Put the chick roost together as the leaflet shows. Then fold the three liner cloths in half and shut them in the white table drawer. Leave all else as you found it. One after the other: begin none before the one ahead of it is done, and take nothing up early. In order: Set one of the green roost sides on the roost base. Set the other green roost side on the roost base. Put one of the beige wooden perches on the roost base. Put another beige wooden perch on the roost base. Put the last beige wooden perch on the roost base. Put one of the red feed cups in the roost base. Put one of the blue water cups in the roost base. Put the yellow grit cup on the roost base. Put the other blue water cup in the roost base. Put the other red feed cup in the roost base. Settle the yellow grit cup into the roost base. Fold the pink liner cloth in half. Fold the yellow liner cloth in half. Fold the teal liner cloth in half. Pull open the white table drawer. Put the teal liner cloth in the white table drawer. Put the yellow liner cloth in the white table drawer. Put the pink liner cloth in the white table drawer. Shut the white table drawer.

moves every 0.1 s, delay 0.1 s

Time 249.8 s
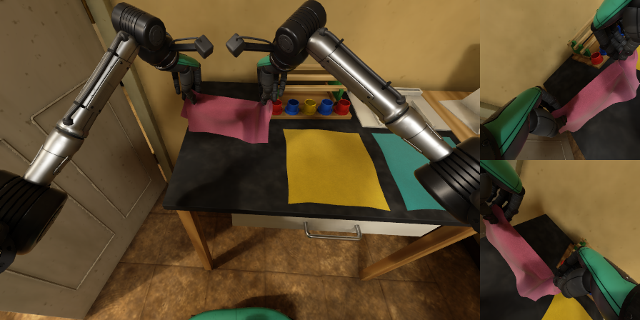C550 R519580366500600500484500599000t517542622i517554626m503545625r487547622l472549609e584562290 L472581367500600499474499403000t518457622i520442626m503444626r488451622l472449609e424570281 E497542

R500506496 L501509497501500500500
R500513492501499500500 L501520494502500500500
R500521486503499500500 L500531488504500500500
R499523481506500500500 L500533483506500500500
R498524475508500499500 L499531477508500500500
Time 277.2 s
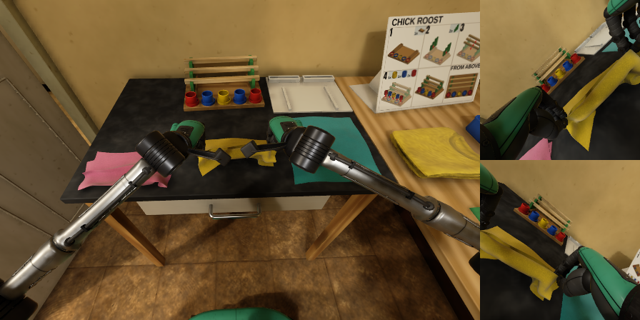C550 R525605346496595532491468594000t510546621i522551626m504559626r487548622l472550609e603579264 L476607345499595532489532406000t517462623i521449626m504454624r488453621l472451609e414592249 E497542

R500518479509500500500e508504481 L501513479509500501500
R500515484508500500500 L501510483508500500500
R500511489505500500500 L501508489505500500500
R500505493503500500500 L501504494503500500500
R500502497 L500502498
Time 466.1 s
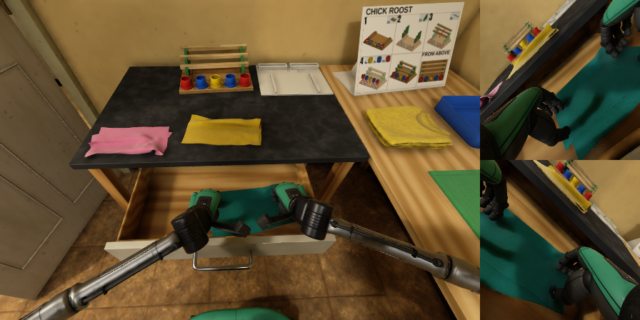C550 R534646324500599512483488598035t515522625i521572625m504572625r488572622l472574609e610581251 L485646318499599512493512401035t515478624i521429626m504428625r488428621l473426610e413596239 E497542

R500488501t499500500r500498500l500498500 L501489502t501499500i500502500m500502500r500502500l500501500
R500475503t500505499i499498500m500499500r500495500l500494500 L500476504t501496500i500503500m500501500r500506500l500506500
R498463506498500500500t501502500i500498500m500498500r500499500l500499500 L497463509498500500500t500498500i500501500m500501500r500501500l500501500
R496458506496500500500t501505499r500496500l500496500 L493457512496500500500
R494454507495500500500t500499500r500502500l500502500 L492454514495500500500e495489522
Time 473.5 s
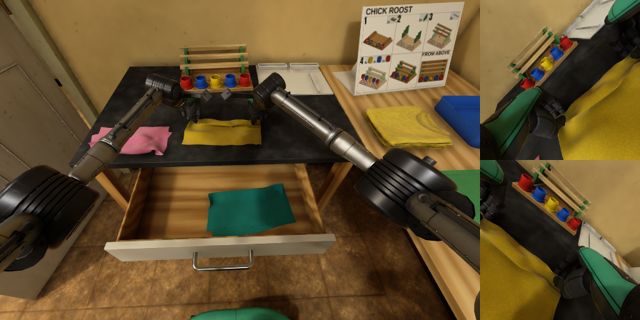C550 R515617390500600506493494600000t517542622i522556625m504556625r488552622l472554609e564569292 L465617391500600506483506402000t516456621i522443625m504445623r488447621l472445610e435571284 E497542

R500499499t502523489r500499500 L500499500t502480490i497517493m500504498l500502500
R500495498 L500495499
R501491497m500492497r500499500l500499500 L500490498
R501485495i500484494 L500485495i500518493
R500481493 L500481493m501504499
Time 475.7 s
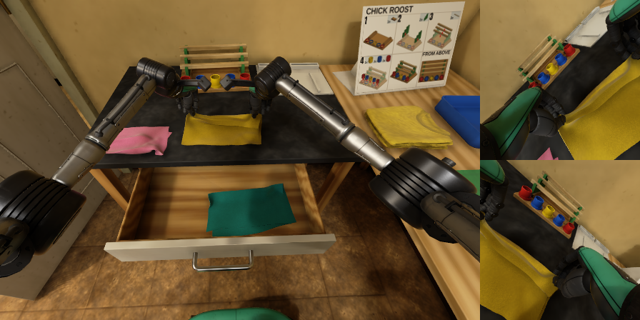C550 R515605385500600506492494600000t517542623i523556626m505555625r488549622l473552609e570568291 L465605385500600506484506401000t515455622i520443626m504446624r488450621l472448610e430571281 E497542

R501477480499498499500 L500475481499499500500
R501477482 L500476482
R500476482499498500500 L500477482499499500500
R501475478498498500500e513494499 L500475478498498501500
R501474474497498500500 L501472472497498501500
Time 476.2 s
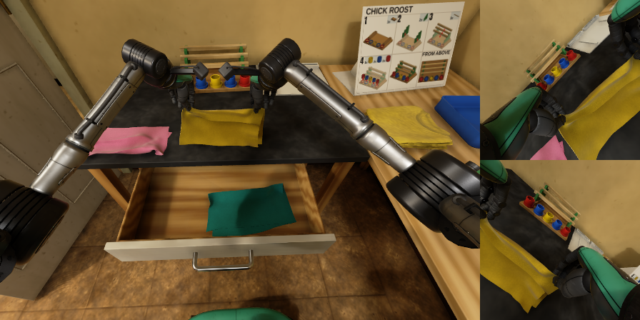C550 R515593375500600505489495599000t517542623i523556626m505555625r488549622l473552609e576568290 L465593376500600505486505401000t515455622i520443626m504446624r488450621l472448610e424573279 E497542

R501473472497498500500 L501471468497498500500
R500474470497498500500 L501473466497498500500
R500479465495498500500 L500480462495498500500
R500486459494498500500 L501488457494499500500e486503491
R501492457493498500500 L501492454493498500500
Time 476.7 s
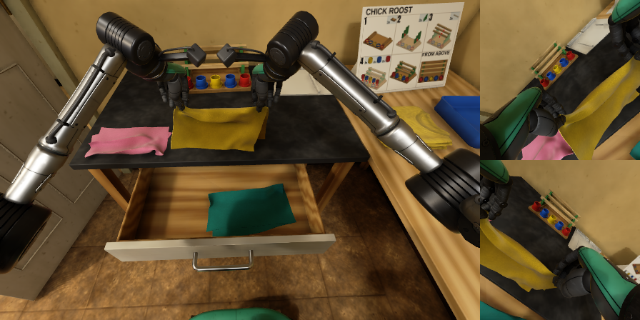C550 R516581359500600500486500599000t518542623i523556626m505555625r488549622l473552609e583566289 L466581358500600500489500401000t515455622i520443626m504446624r488450621l472448610e418573276 E497542

R501494457493498499500 L501493453493498500500
R501500456492499499500 L501500452492499500500
R501509455492499500500e511507490 L501509451492499500500
R502513454492498500500 L502513451491499500500e485506482
R502515454492498499500 L502515452491499500500e475495483
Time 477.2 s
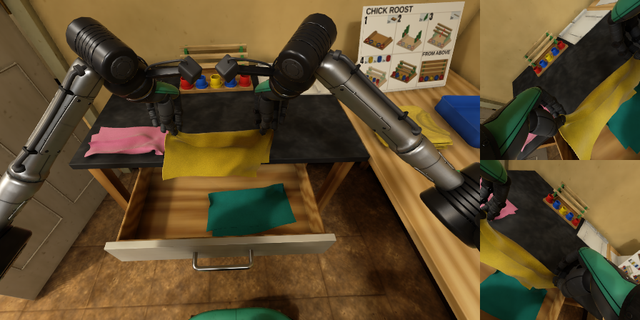C550 R516581336500599489484511598000t518542623i523556625m505555625r488549622l473552609e588569285 L466581334500599489492489401000t515455622i520443626m504446624r488450621l472448610e412577269 E497542

R501520457492499499500 L502520456492499500500e474493482
R501528461492500500500 L501527461492500499500e481501479
R501531464492500500500 L501530465493500499500e487508477
R501531466493500500500 L501531467493500500500
R501526473495500499500 L501527473495500500500
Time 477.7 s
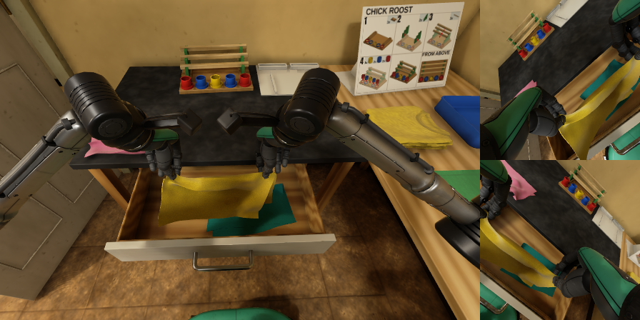C550 R517594315501597476483523596000t518542623i523556625m505555625r488549622l473552609e594575276 L467594312501597477493477403000t515455622i520443626m504446624r488450621l472448610e402577258 E497542

R501522481 L501522480
R501520486498500500500 L501520485498500500500
R501518487 L501518487
R501511491 L500512492
R500504496 L500504497
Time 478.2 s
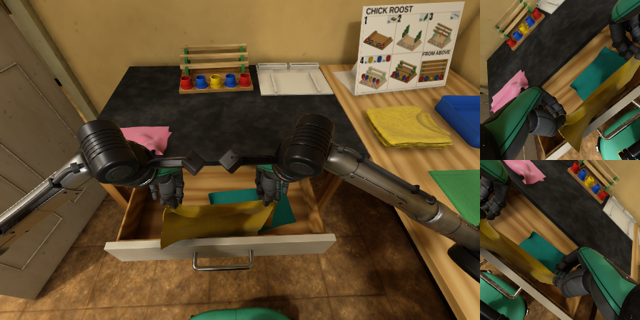C550 R518604306501596472483527595000t518542623i523556625m505555625r488549622l473552609e598580269 L468605303501596472493472404000t515455622i520443626m504446624r488450621l472448610e398580249 E497542

L500500499
hold
hold
hold
hold
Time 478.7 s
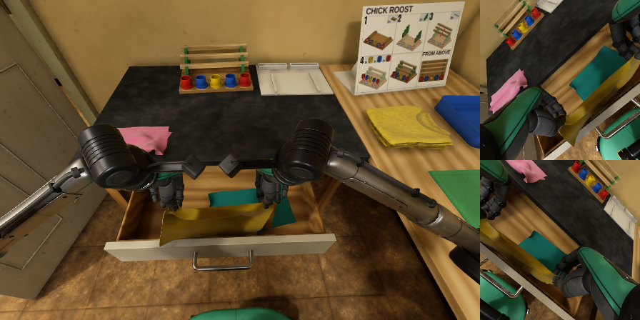C550 R518605305501596472483527595000t518542623i523556625m505555625r488549622l473552609e598580269 L468605303501596472493472404000t515455622i520443626m504446624r488450621l472448610e398580248 E497542

hold
hold
hold
hold
hold
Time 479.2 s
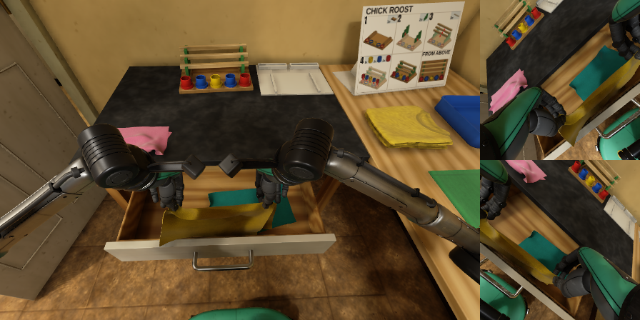C550 R518605305501596472483527595000t518542623i523556625m505555625r488549622l473552609e598580269 L468605303501596472493472404000t515455622i520443626m504446624r488450621l472448610e398580248 E497542

hold
hold
hold
hold
hold
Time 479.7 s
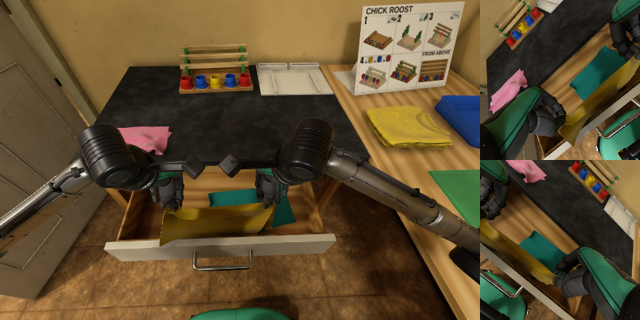C550 R518605305501596472483527595000t518542623i523556625m505555625r488549622l473552609e598580269 L468605303501596472493472404000t515455622i520443626m504446624r488450621l472448610e398580248 E497542

hold
hold
hold
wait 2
R500507503501500500500 L500507503501500500500
R500515506502499500500 L499514506502500500500
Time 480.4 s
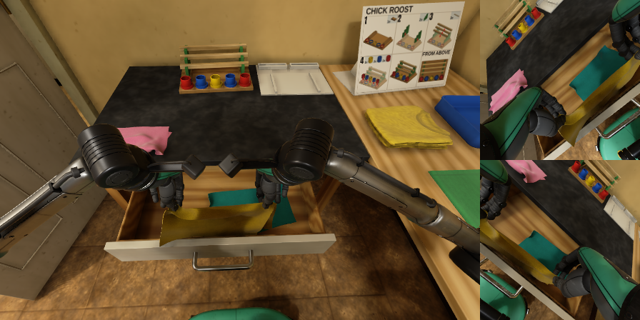C550 R518605305501596472483527595000t518542623i523556625m505555625r488549622l473552609e598580269 L468605303501596472493472404000t515455622i520443626m504446624r488450621l472448610e398580248 E497542

R500519507502499500500 L499518507502500500500
R500517508503500500500 L499517508503500500500
R500515511505500500500 L499515511505500500500
R500513515507500500500 L499513515507500500500
R500512517508500501500 L499512517509500500500
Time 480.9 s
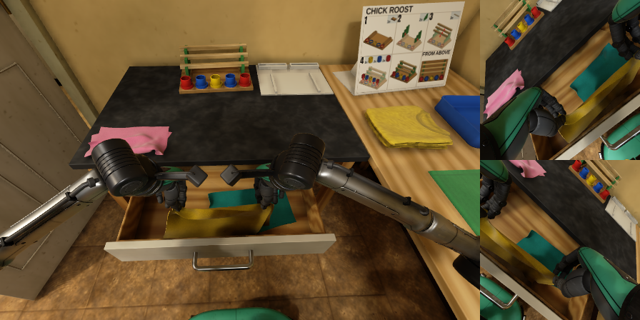C550 R518613309502597477482523596000t518542623i523556625m505555625r488549622l473552609e599581266 L467613307501597477493477403000t515455622i520443626m504446624r488450621l472448610e398581245 E497542

R499513518509500501500 L499512517509500500500
R499514517510500501500 L499513516509500500500
R499515516510500501500 L500514517510500500500
R500515516510500500500 L500515517510500501500
R500515516510501500500 L499516516510500501500
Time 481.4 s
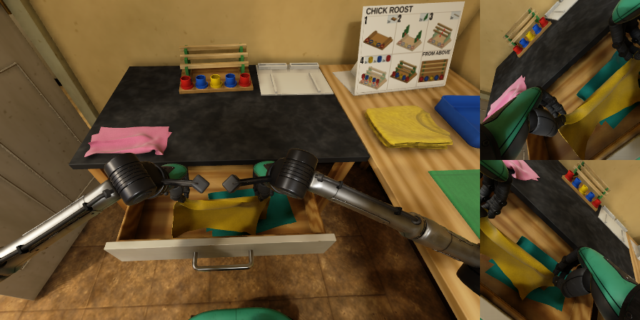C550 R517620319501600492482508598000t518542623i523556626m505555625r488549622l473552609e599582264 L467620316501600492493492401000t515455622i520443626m504446624r488450621l472448610e398583243 E497542

R499516515510500501500 L499516515511500500500
R499517514510500501500 L499517513511500500500
R500517514510500501500e500503496 L500517513510500500500
R499516512510500501500e500503496 L500516512509500500500
R500510508 L500510508506500500500
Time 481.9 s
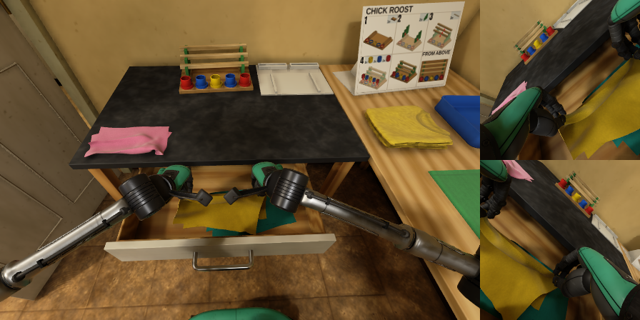C550 R517629328500600509482491598000t518542623i523556626m505555625r488549622l473552609e599584262 L467628325500600510492510401000t515455622i520443626m504446624r488450621l472448610e399585240 E497542

Ll500501500
R500499500501500500500 L500500500
hold
R501500500
hold
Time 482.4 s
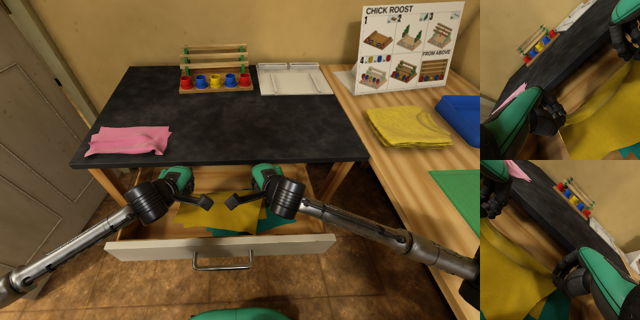C550 R517631330499599515482485597000t518542623i523556626m505555625r488549622l473552609e599585261 L467631327500599515492515401000t515455622i520443626m504446624r488450621l472449610e400586239 E497542

hold
hold
hold
R500488495496501500500 L500489495496499500500
R501478489492501500500 L501479490492499500500
R501471486489500499500 L502473488490499500500e496491512
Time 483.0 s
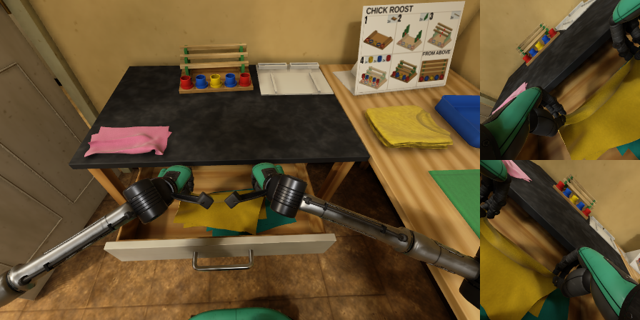C550 R517628328499599512483488598000t518542623i523556626m505555625r488549622l473552609e599585261 L467628326500599511493511401000t515455622i520443626m504446624r488450621l473449610e400586239 E497542

R501472487489500499500 L502473489490500500500
R499467493490500499500 L501469493490500500500
R499463497491500500500 L500464497491500500500
R499460501492500500500 L500461501492500500500
R500460504493500499500 L500460504493500500500
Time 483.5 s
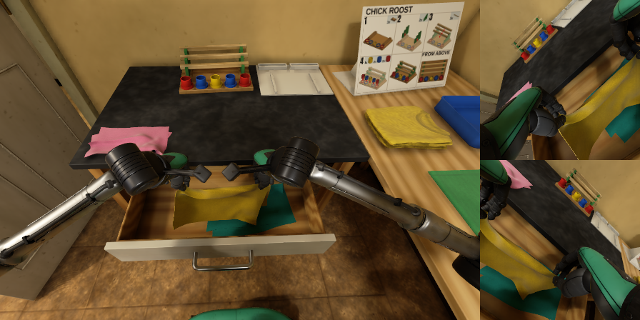C550 R517612324500600495483505598000t518542623i523556626m505555625r488549622l473552609e599581267 L467613321500600495494495400000t515455622i520443626m504446624r488450621l473449610e399583246 E497542

R499460515e489487524 L500460515
R499460528500500500500 L500460528500500500500
R498460536502500500500 L500461535502501500500
R498463538503500500500 L499463538502501500500
R498473542504500500500 L498473542503500500500
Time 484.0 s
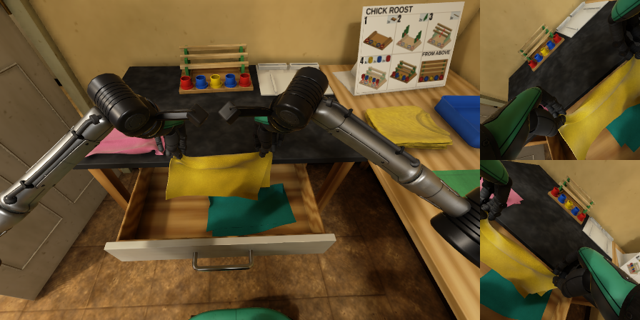C550 R517592335501600492483508598000t518542623i523556626m505555625r488549622l473552609e592575278 L467593333500600492493492401000t515455622i520443626m504446624r488450621l473449610e405578260 E497542

R498485546504500501500 L497484547505500500500
R497492550505500501500 L497491550506500500500
R497495551506500500500 L497495550506500500500
R498506543 L498507543
R499517535503500500500 L498519534503499500500
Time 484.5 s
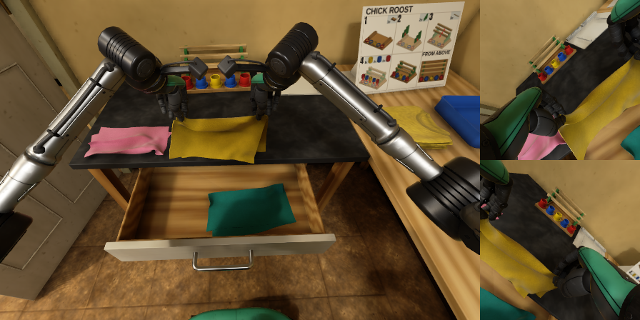C550 R515585360501600499483501598000t518542623i523556626m505555625r488549622l473552609e583568287 L466586357500600499493499400000t515455622i520443626m504446624r488450621l473449610e413573273 E497542

R499525530503500501500 L498525530503499500500e508500505
R499525529 L498525529
R499526527 L498524527502500500500
R499525525e488498505 L498524525
R499524524 L498524524
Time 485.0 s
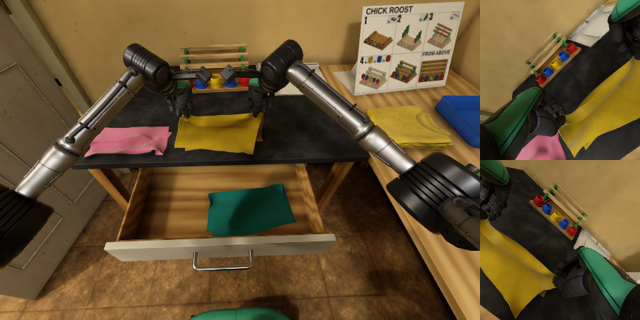C550 R514597375500600501483499598000t518542623i523556626m505555625r488549622l473552609e577569290 L465598372500600501493501400000t515455622i520443626m504446624r488450621l473449610e419571277 E497542

R499523524 L499523523
R499524524 L499523523
R500523523 L499523523
R500520520 L499521520
R500517515 L499517516
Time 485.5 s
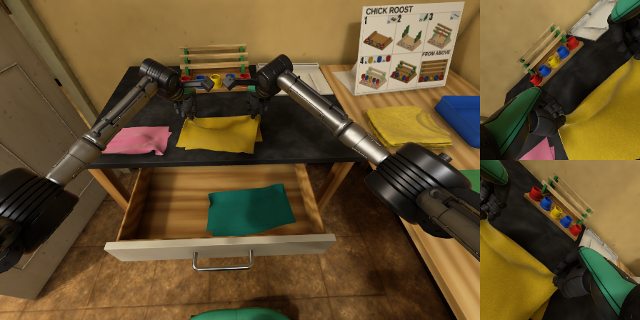C550 R514609387500600501483499598000t517542623i523556626m505555625r488549622l473552609e568567293 L464609385500600501493501400000t515455622i520443626m504446624r488450621l473449610e427570282 E497542

R500515513 L499515514
R500513512 L499513513
R500509508 L500508508
hold
hold
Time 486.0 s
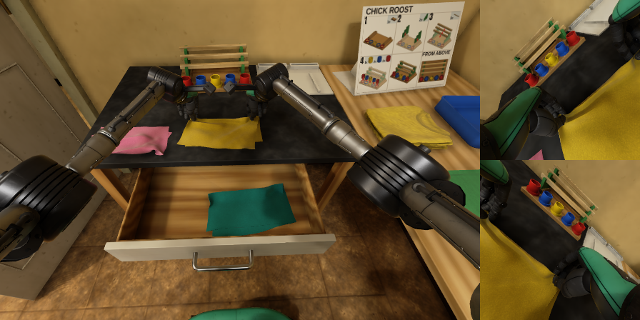C550 R514615393500600501483499598000t517542623i523556626m505555625r488549622l473552609e560564294 L464615391500600501493501400000t515455622i520443626m504446624r488450621l473449610e434567285 E497542

hold
Ri497484493r500501500
R500499500t500513494i497493496m499499498r499508501l498507501
Rt498491500i499510500m499511500r499520502l496518502
Rt498474502i499520500m499517500r500527500l500525500
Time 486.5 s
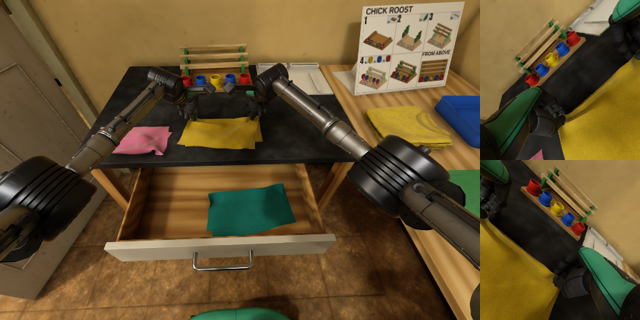C550 R514615393500600502483498598000t517542622i522557625m504557625r487554622l472556610e560565294 L464615391500600502493502400000t515455622i520443626m504446624r488450621l473449610e434567285 E497542

Rt498470503i499520501m500521501r501522499l501520499
Rt499480501i499515500m500514500r501511498
Rr500504499l501506499
Rm500502500
hold
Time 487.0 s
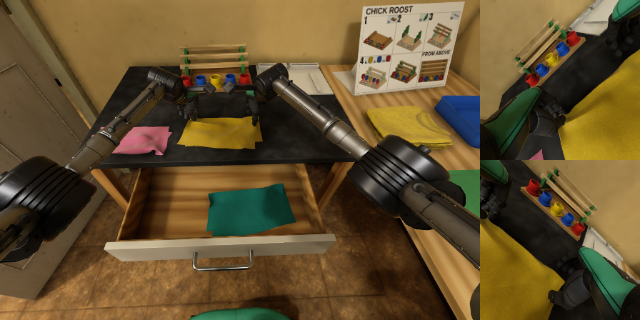C550 R514615393500600502483498598050t515514624i521579625m504579625r488579622l472580609e560565294 L464615391500600502493502400000t515455622i520443626m504446624r488450621l473449610e434567285 E497542

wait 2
R500499500
R500498500
R498495498
R496493497500499500500
R494492496501498500500
R493491496501497500500
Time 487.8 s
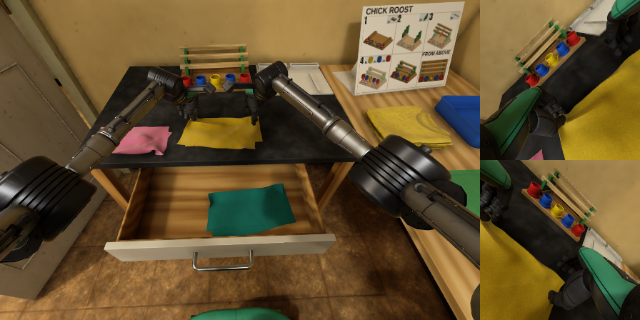C550 R513613392500600502482498598051t515514624i521580625m504579625r487579622l472582609e561564294 L464615391500600502493502400000t515455622i520443626m504446624r488450621l473449610e434567285 E497542

R495494497
hold
L500500500
hold
R500500500
R500505500
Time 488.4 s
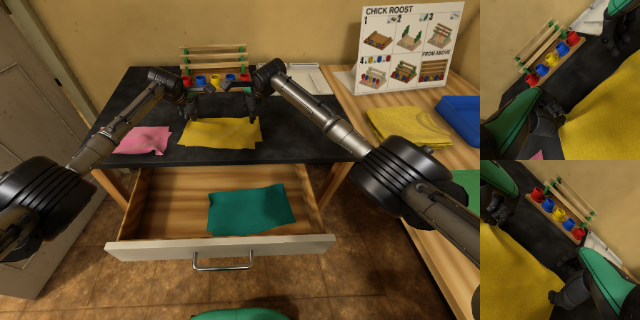C550 R511611392500600502480498598051t515514624i521580625m504579625r487579622l472582609e561565294 L464615391500600502493502400000t515455622i520443626m504446624r488450621l473449610e434567285 E497542

R500509501
R500512502
R499511502500499500500
R499510501
R500508500
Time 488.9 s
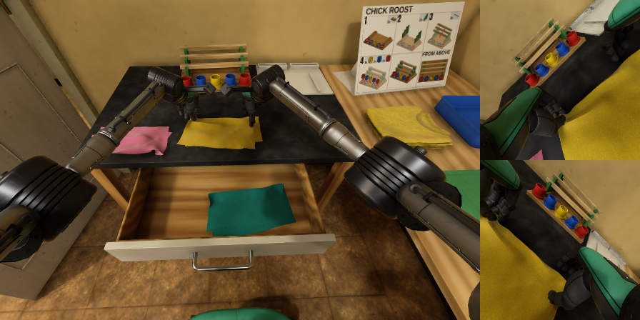C550 R511616392500600502479498598051t515514624i521580625m504579625r487579622l472582609e559565294 L464615391500600502493502400000t515455622i520443626m504446624r488450621l473449610e434567285 E497542

R500505499
R500503499t500501500
hold
hold
R501502500t501500501
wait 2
Rt501501500
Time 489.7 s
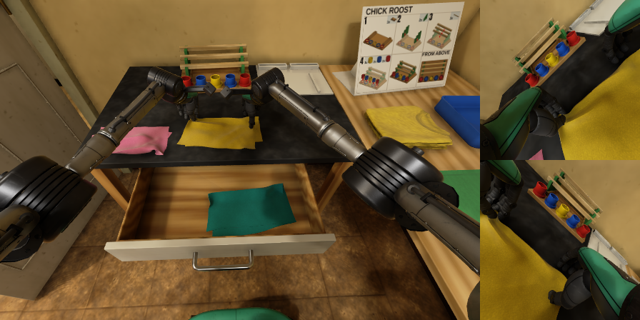C550 R511617393500600502479498598050t515514625i521580625m504579625r487579622l472582609e558565294 L464615391500600502493502400000t515455622i520443626m504446624r488450621l473449610e434567285 E497542

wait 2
R501502500t501506500i500495500m500494500r500494500l500494500
R503502501t500511500i500489500m500489500r500489500l500488500
R505502503501500500500t500512500i500488500m500488500r500488500l500488500
R506502504t500512500i500490500m500495500r500495500l500495500
R506502504t500505500m500495500r500496500l500496500
R506502504501500500500t499506499
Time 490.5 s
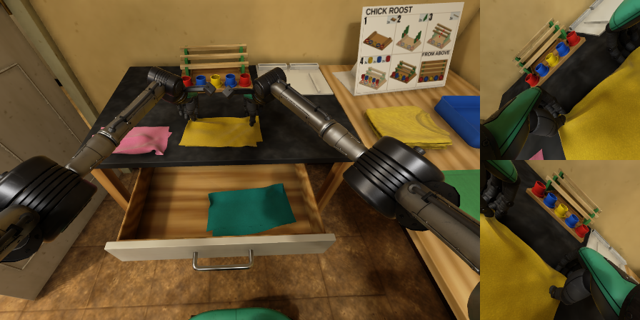C550 R512617394500600503479497598028t516524625i521566625m504568625r487568622l472570609e559565294 L464615391500600502493502400000t515455622i520443626m504446624r488450621l473449610e434568285 E497542

R506502503502500500500t499508498i500497499m500497499r500493500l500493500
Rt500518495i500492498m500496498r500493500l500494500
Rt501523493i500489497m500494498
Rt501516495i500492498m500496499
Rt500504499i500497499r500498500l501498500
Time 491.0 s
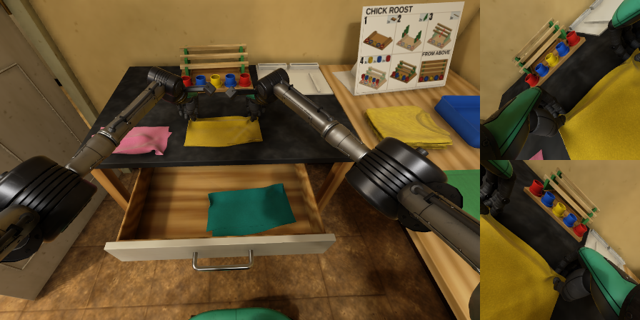C550 R514617394500600504479496598002t517542620i521557623m504561624r487560622l472562609e560565294 L464615391500600502493502400000t515455622i520443626m504446624r488450621l473449610e434567285 E497542

Rt499498501i500499500m500500501r500498500l501497500
Rt499496502i500500501r500497500
R500500499t500503500i500496500m500498500l500498500
R500500499502500500500t501514495i499490497m500494498r500498500l500498500
R500500498t502520491i499487495m501492497r500498500l500498500
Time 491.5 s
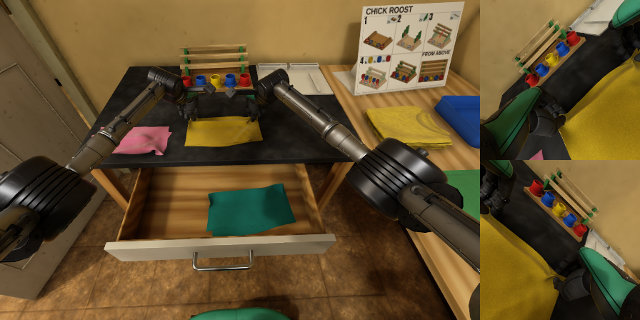C550 R514617394500600505479495598003t516540622i521557624m504559624r487556622l473559609e560566294 L464615391500600502493502400000t515455622i520443626m504446624r488450621l473449610e434567285 E497542

R500500499502500500500t502520491i499487495r500497500l500497500
hold
R500500500t502520491m500493498
Ri499486495r500499500l500499500
Rt502521490m500492497r500499500l500499500
Ri499485494r500498500l500498500
R500498499t502522490m500492497 L500499499
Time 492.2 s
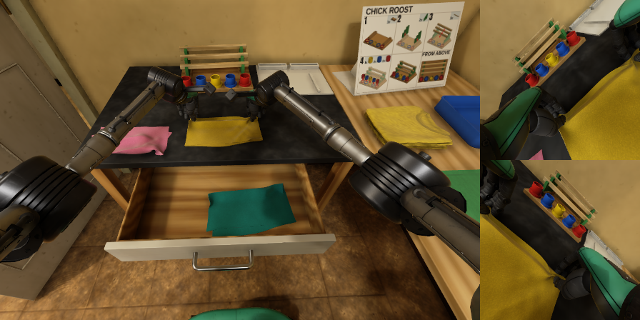C550 R514617394500600507479493597000t516541622i520556625m504557624r487553622l472555609e561567293 L464615391500600502493502400000t515455622i520443626m504446624r488450621l473449610e434567285 E497542

R500494498i500485494 L500498498
R500489497i500484494 L500494497
R500484494m501492497r500499500l500499500 L500488495
R500481492t502523489 L500484493
R501481491i499484493m501491496l500499500 L501482492
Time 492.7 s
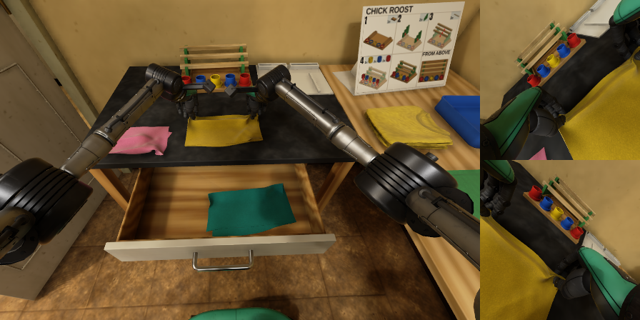C550 R514612392500600507479493597000t516541622i521556625m504556625r487551622l472553609e564567293 L464612389500600502493502400000t515455622i520443626m504446624r488450621l473449610e433568284 E497542

R501485493r500499500 L501486494
Rt502524489 L501492497
R500498499
hold
Ri497484493m500491496 L499500500
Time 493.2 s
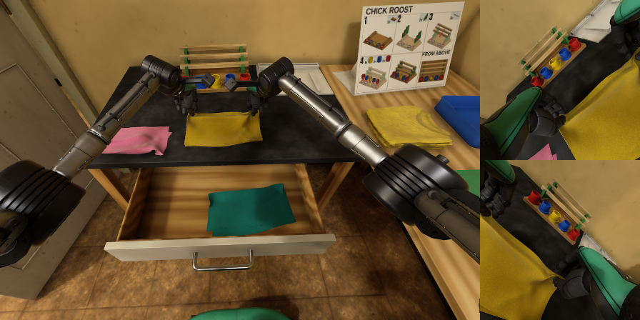C550 R514608390500600507479493597000t517541623i523556625m504557625r487550622l472552609e567567292 L464607387500600502494502400000t515455622i520443626m504446624r488450621l473449610e430568284 E497542

Rl500499500
hold
Ri498483493
hold
hold
Rm501491496
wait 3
R501486489499501500500 L501486489
R501473479498503500500 L501473478501500500500
R501465472498503500500 L501466472
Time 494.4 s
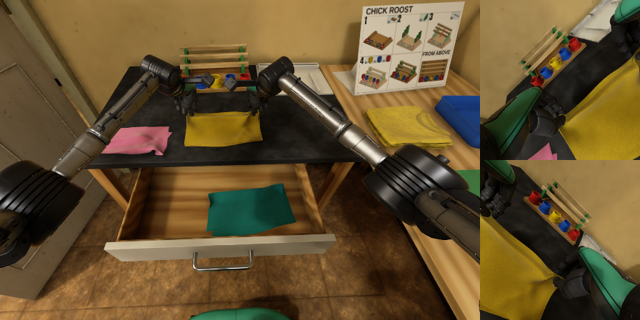C550 R514606388500600506479494598000t516541623i521556626m504556625r487550622l472551609e568567292 L464606386500600502493502400000t515455622i520443626m504446624r488450621l473449610e429568283 E497542

R500467471497503500500 L501469471501501500500
R501471471497502500500 L500472471499501500500e480499492
R501475471497501500500e515497498 L500476471497500500500
R501477470496500500500 L500477470
R502478468496500500500 L501479467497500500500
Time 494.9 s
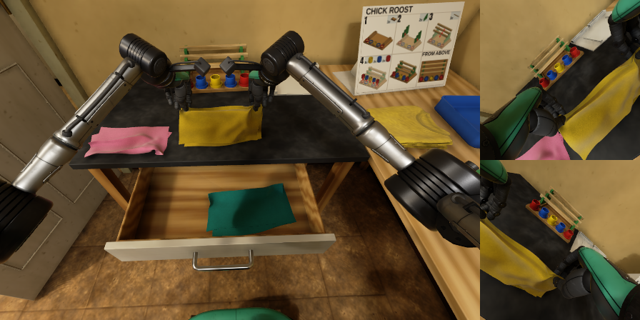C550 R514591374500600503483497599000t516541623i521556626m504556625r487550622l472551609e577567290 L464591372500600503493503400000t515455622i520443626m504446624r488450621l473449610e418570278 E497542

R501484462496500500500 L501484462496500499500
R501491455495500499500 L501490456494500500500
R501494452494500499500 L501494452494500500500
R501496451494500500500 L501495452494500500500
R501503452493500500500 L501503452493501499500
